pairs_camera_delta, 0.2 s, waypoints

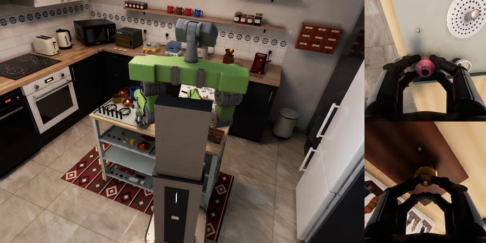R 68 6 1816, -5 81 58, -89 23 -40, 16, tips 18 -15 146, 18 17 145, -18 5 142, -18 -5 142. L -324 8 1831, -6 81 58, 50 -47 72, 16, tips 19 16 146, 18 -17 146, -18 -17 145, -18 17 146. Base. Camera 1109, 6 -82 -58

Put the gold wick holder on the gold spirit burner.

R: position x=+15 y=+7 z=+3 rotation rx=-3.0 ry=+43.5 rz=+31.0 grip=-15 thumb thumb_x=+0 thumb_y=+29 thumb_z=-16 index index_x=+0 index_y=-42 index_z=-26 middle middle_x=+0 middle_y=-27 middle_z=-19 ring ring_x=+0 ring_y=+28 ring_z=-19 | L: position x=+0 y=+0 z=+0 grip=-15 thumb thumb_x=-1 thumb_y=-8 thumb_z=-3 index index_x=+2 index_y=+13 index_z=-5 middle middle_x=+2 middle_y=+13 middle_z=-4 ring ring_x=+2 ring_y=-14 ring_z=-6 | base forward=+0 left=+0 turn_left=+0.0
